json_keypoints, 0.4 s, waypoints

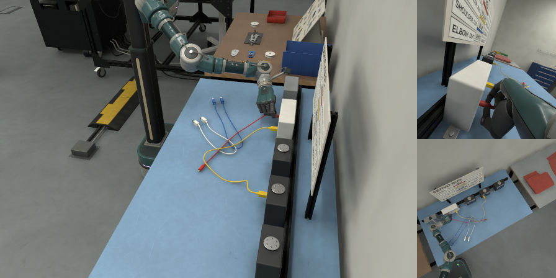R 688 -445 35, 36 -34 -87, -5 -94 35, 0, tips 16 36 105, 18 57 108, 7 45 63, -10 43 56, -22 41 51. Base. Camera 720 -1607 845, -21 75 -63, 97 25 -3
{"arm": {"points": [643.9, -404.2, 139.3, 688.0, -435.6, 31.8, 687.0, -454.4, 38.7], "thumb": [16.0, 36.4, 105.5], "index": [18.4, 57.1, 107.8], "middle": [6.5, 44.6, 63.0], "ring": [-10.1, 43.0, 55.7], "little": [-21.7, 41.5, 50.8]}, "base": [0.0, 0.0, 0.000]}

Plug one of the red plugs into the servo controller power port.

{"arm": {"points": [648.7, -401.8, 140.7, 693.4, -432.7, 33.3, 692.5, -451.4, 40.2], "thumb": [21.4, 57.1, 92.2], "index": [23.2, 36.5, 93.5], "middle": [6.5, 44.6, 63.1], "ring": [-10.4, 42.3, 55.8], "little": [-21.7, 41.9, 50.5]}}
